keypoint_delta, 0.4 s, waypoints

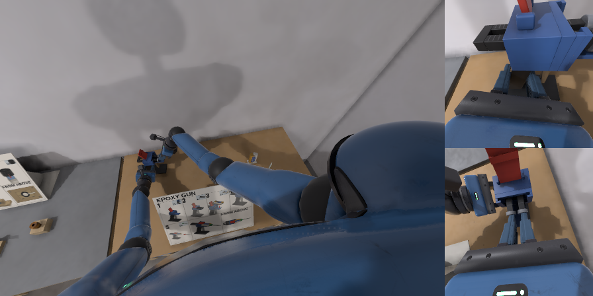R -338 763 466, -57 82 -5, -8 0 100, 13. L -436 846 454, -20 41 89, 96 27 9, 34. Base. Camera 905, 0 82 57, 100 0 0

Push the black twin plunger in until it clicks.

R490500499500499499500499499 L501499500467492497531509503 B500500500
